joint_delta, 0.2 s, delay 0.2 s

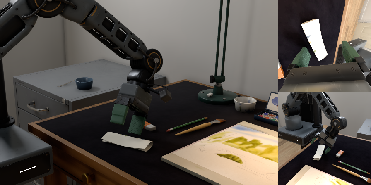R joints -73 43 88 -19 80 65, 246 391 54, 17 -55 -82, 23 -79 57, 94. Torso joints 391. Camera 1074 -326 500, -70 64 -31, 68 74 0

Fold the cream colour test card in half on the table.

R527467514573470666500
